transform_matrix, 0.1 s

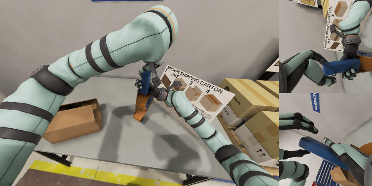R 475 16 331, -43 80 41, 85 52 -11, 0, tips 55 80 66, 18 42 71, 4 38 63. L 500 -29 385, 48 43 -77, -66 76 1, 49, tips 13 -8 104, 17 -70 106, 3 -70 105. Base. Head 0 33. Camera 157 -1 564, 75 0 -66, 0 -100 0
right matrix: 0.305 0.848 -0.433 0.475 -0.300 0.517 0.801 0.016 0.904 -0.114 0.412 0.331; gripper: 0.000; thumb: 0.055 0.080 0.066; index: 0.018 0.042 0.071; middle: 0.004 0.038 0.063
left matrix: -0.583 -0.656 0.480 0.500 -0.496 0.755 0.429 -0.029 -0.643 0.012 -0.766 0.385; gripper: 0.049; thumb: 0.013 -0.008 0.104; index: 0.017 -0.070 0.106; middle: 0.003 -0.070 0.105
base: 0.000 0.000 0.000
head: 0.001 0.574

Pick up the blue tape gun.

right matrix: 0.301 0.849 -0.435 0.475 -0.295 0.517 0.804 0.015 0.907 -0.113 0.405 0.332; thumb: 0.054 0.080 0.067; index: 0.018 0.040 0.066; middle: 0.004 0.039 0.057
left matrix: -0.588 -0.649 0.482 0.493 -0.496 0.761 0.418 -0.033 -0.638 0.006 -0.770 0.395; gripper: 0.055; thumb: 0.013 -0.003 0.104; index: 0.017 -0.076 0.106; middle: 0.003 -0.076 0.105
head: 0.002 0.574
